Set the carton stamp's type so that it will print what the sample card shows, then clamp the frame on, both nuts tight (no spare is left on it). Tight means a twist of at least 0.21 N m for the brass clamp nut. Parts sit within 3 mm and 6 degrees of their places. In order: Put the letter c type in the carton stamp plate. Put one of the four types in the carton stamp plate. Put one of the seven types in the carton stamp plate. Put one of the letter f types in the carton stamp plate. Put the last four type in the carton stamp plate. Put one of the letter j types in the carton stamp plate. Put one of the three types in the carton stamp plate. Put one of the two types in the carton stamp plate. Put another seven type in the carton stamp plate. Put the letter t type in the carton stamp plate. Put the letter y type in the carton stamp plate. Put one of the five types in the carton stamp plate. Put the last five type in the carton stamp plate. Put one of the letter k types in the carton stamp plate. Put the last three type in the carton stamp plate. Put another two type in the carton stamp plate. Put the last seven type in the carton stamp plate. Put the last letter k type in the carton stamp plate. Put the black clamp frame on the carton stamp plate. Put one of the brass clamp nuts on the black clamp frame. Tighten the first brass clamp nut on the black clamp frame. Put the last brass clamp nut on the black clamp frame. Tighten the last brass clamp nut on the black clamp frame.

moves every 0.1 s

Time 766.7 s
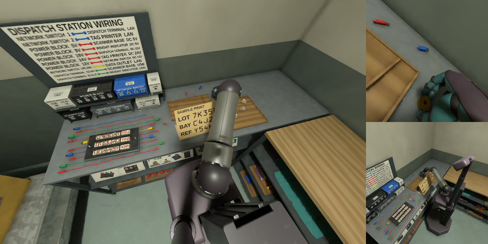C556 R572689442500600500468500595028t515525624i523568625m506568625r490540566l479539559e552591350

Rt500504500i500496500m500495500
Ri500496500m500496500
R500499499t500501500i500496500
R500491499t500505499i500498499m500498499
R499481498t501511497i499497499m500496498r500500498l500501498
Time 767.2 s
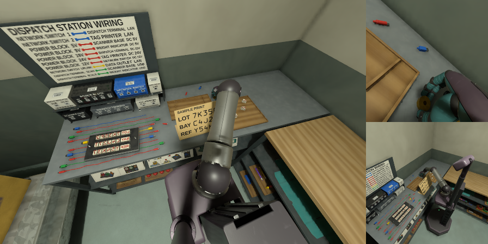C556 R572688442500600500468500595024t515525624i524565625m506564625r490540566l479539559e551591349

R498467497501499499500t501515496i499495498m500495497r500500497l501500497
R494458496501497499500m500494498l501501497
R482460491500489500500i499493498m500493498r500500497l501501498
R467468485500480500500r500500497l500500498
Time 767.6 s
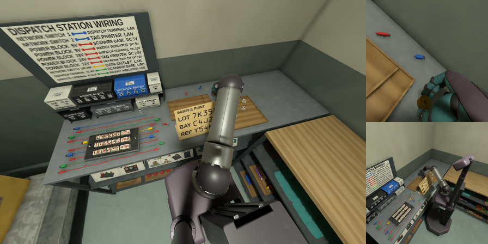C556 R570677441500600500463500593022t515527624i524565625m506564625r490540562l479540556e550583347

R449480476499469500500l500500498e490478493
R435490469500460500500t501513497r500500497l500500498e488481495
R425496465500454500500
R420498462500450500500r500501497l500501498
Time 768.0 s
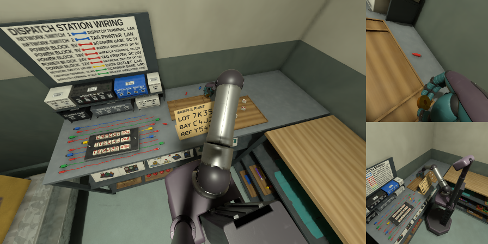C556 R551674433501600500429500571022t515527624i523565625m506564625r491540559l479540553e547576345

R418498461500449501500
R418498458499448501500
R418498456499448501500r499501499l500501499
R417499453499448500500e468497503
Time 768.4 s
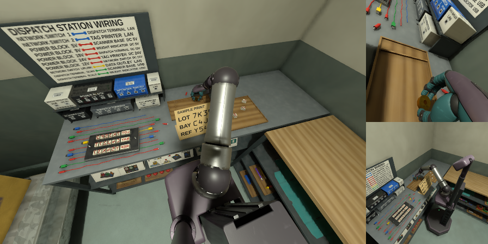C556 R529674422500600500405500530022t515527624i523565625m506564625r490541557l478541552e541574345

R417500453500448500500e463498503
R417501452500448500500r500502499e459500503
R419500451500448501500e457501502
R420499449499448501500
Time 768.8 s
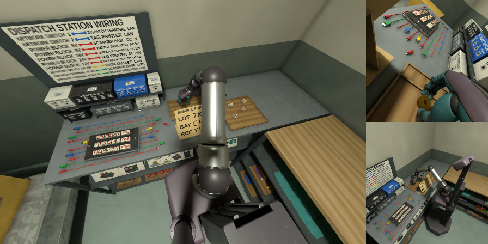C556 R504674409500600501403501476022t515527624i523565625m506564625r490543556l478542551e530572346

R423497447499449500500
R425497445499449500500
R427498444499449500500
R428499443499448500500
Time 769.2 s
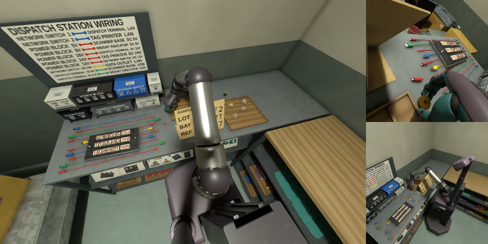C556 R480673393500600500429500429022t515527624i523565625m506564625r490543556l478542551e516572345

R429501444500448500500e443507489
R430501444500449500500e441509487
R430500443500449500500e439510482
R430499442500449500500
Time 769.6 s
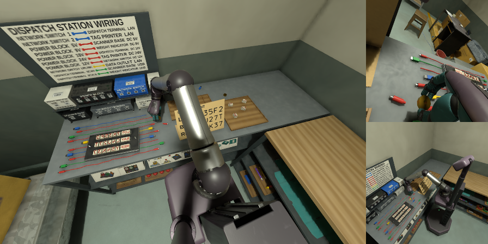C556 R458674376500600500476500403022t515527624i523565625m506564625r490543556l478542551e499573341

R432498440500449500500
R433498438500449500500
R434499437499450500500
R436501439499452499500
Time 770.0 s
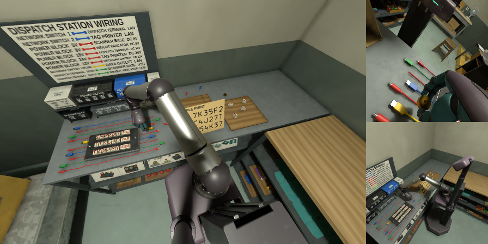C556 R435673356500600500536500407022t515527624i523565625m506564625r490543556l478542551e482577333

R446504447500460499500
R459505457500468500500
R475505472500480500500
R488504484
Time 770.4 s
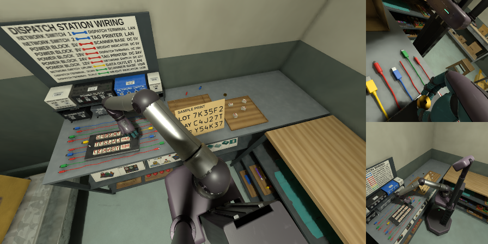C556 R422675344501600500564500424022t515527624i523565625m506564625r490543556l478542551e469582325

R495502493
hold
hold
Rm499492497
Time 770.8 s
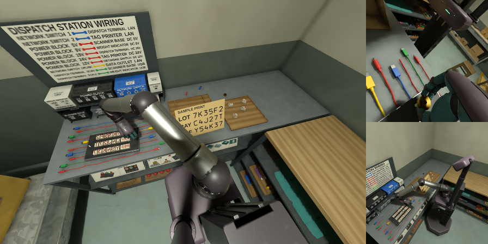C556 R421676343501600500566499425022t515527624i523565625m506564625r490543556l478542551e467583324

hold
hold
hold
R502499500
R503499500
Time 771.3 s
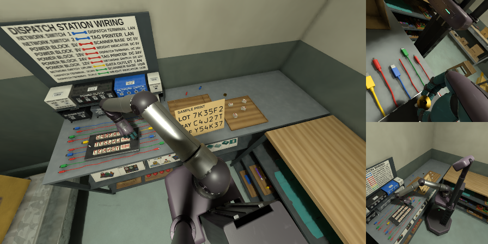C556 R421676343501600500566499425022t515527624i523565625m506564625r490543556l478542551e467583324

R504499500
hold
hold
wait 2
R501501499
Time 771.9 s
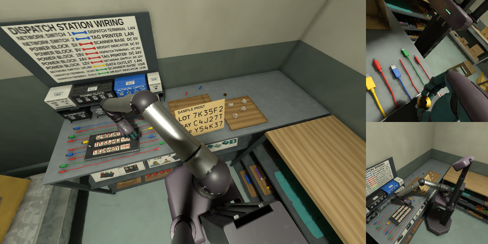C556 R421676343500600500566499425022t515527624i523565625m506564625r490543556l478542551e468582324

R501503498501499501500
R501504498
R501504498t500513497
R501503499500500500500
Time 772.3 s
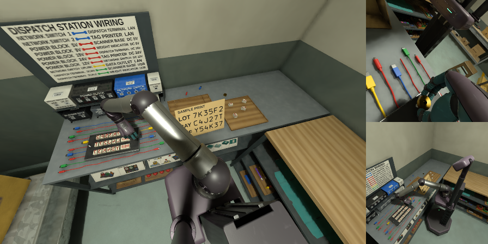C556 R421677343500600500567500425022t515527624i523565625m506564625r490543556l478542551e468582324

R501503499
R501504499
R501503499
hold
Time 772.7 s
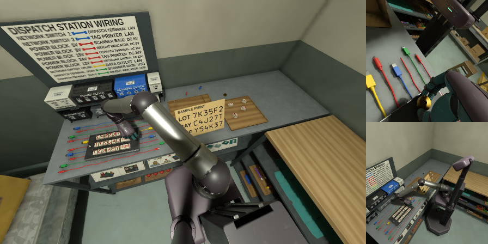C556 R421678343500600500566500425022t515527624i523565625m506564625r490543556l478542551e467584324

R501501500
hold
hold
hold
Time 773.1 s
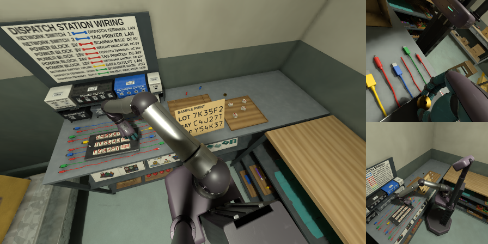C556 R421679343500600500566500425022t515527624i523565625m506564625r490543556l478542551e467584325

hold
R502500499t500520494i499491498m500490496
R502501499t500521493i499490497m500489495
R502503499t501523493i499489497m500488495
R502503499
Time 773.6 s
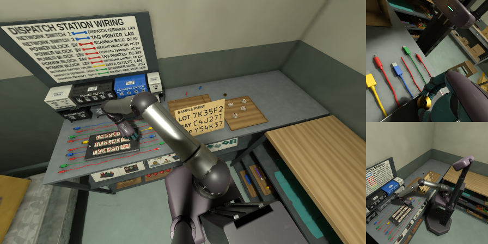C556 R421679343500600500566500425021t514528624i524564625m506564625r490543556l478542551e467584325

R502503499
R501502500500502500500e497502497
R501501500500513500500e502501503
R501501500500528500500
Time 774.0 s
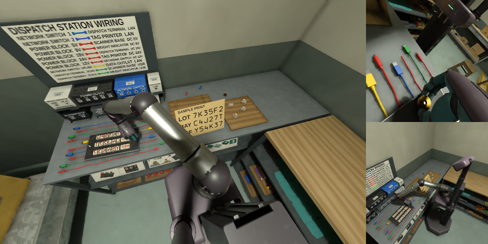C556 R421681343500600500564500423021t514528624i524564625m506564625r490543556l478542551e467585325

R502500499500547501500
R502499499500563501500
R502498499500573501500t504523493e538468517
R501498499500579501500
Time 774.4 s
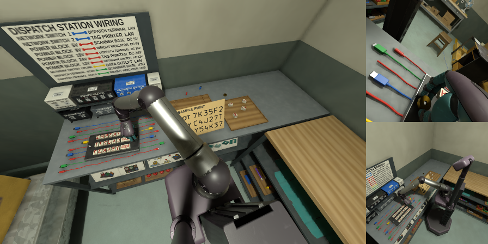C556 R421681343500600501514501401021t513527624i524563625m506564625r490543556l478542551e475580330

R501498499499581501500
R501497499499582501500e539455498
R502497499499582501500
R502497499500582500500
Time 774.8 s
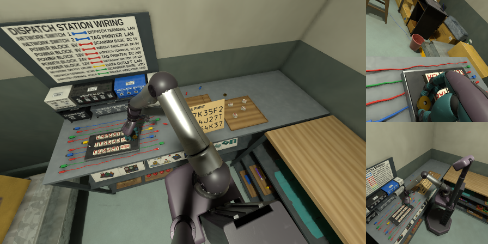C556 R421681343500600500435500424021t514527624i524563625m506563625r490543556l478542551e486567330

R502497500500580501500t504523493i498491497
R501498500500578501500
R503499499500568500500t504522494i498493498m500491496
R504499498500557499500t503522493
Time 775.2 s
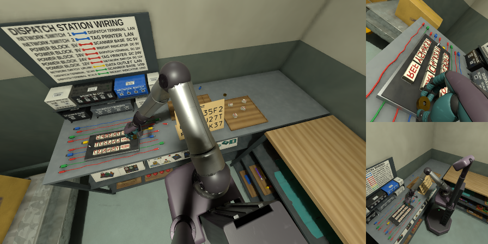C556 R420681343499600500400499495021t516526625i524563625m506561625r490543556l478542551e497558330

R504499498500547499500t502521494m500493497e544524537
R503498498500543499500e534529534
R502498499500549500500t503521493i498491497m500490495
R501498499500561501500
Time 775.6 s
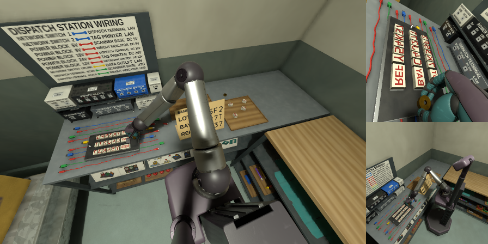C556 R421681343501600500410501544021t515528624i524564625m506564625r490543556l478542551e508565339

R501498499501571501500t503522493i498489497m500488495
R501498498501578501500e451518493
R501498498501580500500t502523493
R502498498501581500500
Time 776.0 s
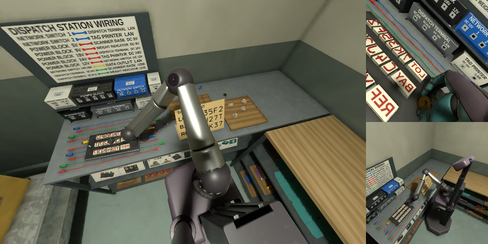C556 R421681344499600499466501594021t515527624i524564625m507563625r490543556l478542551e497571339

R502498498501581499500t503523493
R502498498501582499500
R501498498501582499500t504522493i499492497m499490496
R501498498500582499500
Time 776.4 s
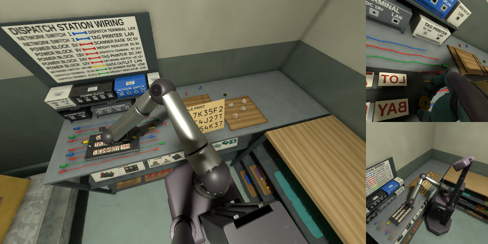C556 R421681344499600500539501592022t515526625i524563625m507563625r490543556l478542551e482579335

R501498498500581499500m499491496e471543497
R501498498500581499500t504523493
R500499498500581499500t504524492i498491497m500490496
R501499499499582499500i498490497
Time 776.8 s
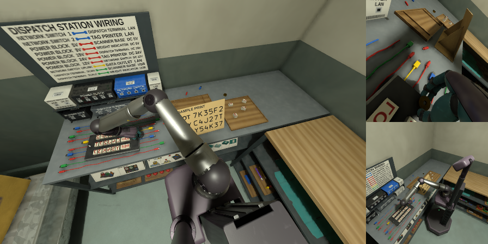C556 R422681343499600501598501521021t515527624i524564625m506563625r490543556l478542551e475591335

R501499499499582500500
R501498499499582500500
R501498500499582500500
R501498500499581500500e542511530
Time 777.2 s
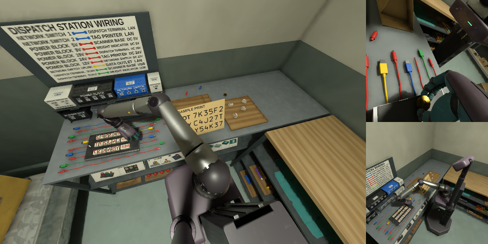C556 R421681343499600501580501440021t516527624i524564625m506563625r490543556l478542551e478599339

R502498500499574500500e550509532
R502498500499564500500e553512531
R502498500499546500500
hold
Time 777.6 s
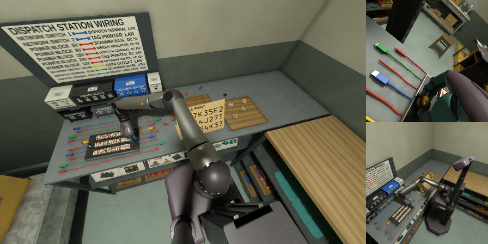C556 R421681343500600501522501402021t515527624i524564625m506563625r490543556l478542551e493602348

hold
hold
R502498499t504522493i498491497
hold
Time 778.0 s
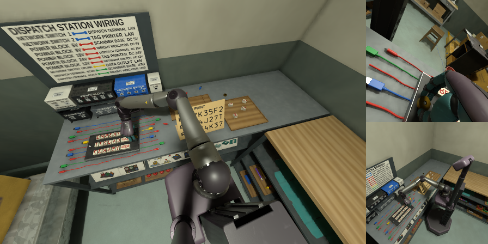C556 R421681343500600500511500401021t515527624i524564625m506563625r490543556l478542551e496602350

Rt504520494m500491496
Rt502509498i499496499m500496499
R502497499t500499500i500501500m500501500
Rt500498500i500503500m500503500
R501496500t500496500i500505500m500504500
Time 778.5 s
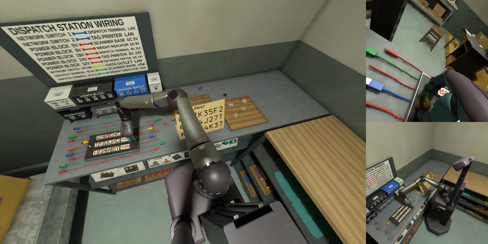C556 R421681343500600500511500401026t514525625i524565625m506565625r490543556l478542551e496602350

R501495499500491500500t501496500i500506500m500507500r500499502l500499501
R501493499501478499500r500498506l500500503
R501491498502459498500t500499500m500503500r500499504l500499503
R501489498503442495500t500501500r500499502l501498506
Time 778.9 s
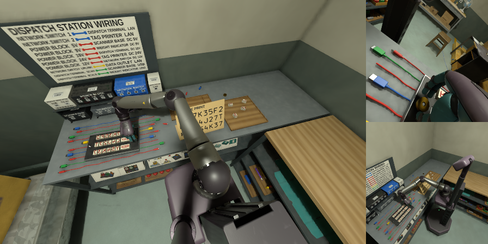C556 R421679343501600501528501404035t515521625i524571625m506572625r490541560l478541554e491602348

R501489498504431494500r500498504
R501492498505424494500l500500503
R501495498506422495500l500500502e463475468
R502497499506420496500r500500502e476467473
